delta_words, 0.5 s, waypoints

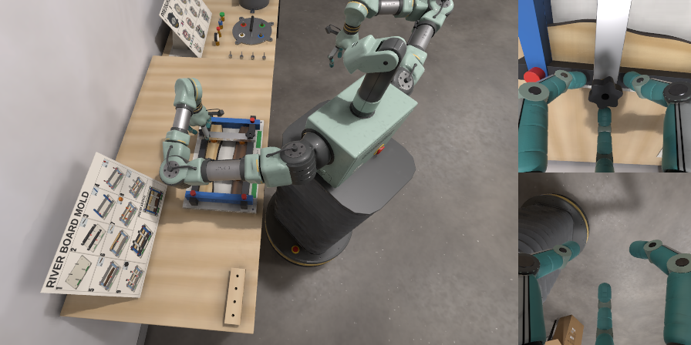R 346 832 939, 0 100 0, 91 1 41, 64, tips 0 -40 147, 35 20 147, -35 20 146. L -243 903 624, 0 100 0, 52 0 -86, 49, tips 0 33 147, 28 -16 147, -28 -16 147. Base. Camera 1002, -1 90 43, 100 1 0

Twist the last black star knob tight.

R right 0 close 1t500499499i500500500m499500500 L down 1 near 1 ccw 5t500500500i500500500m500500500 B500500500
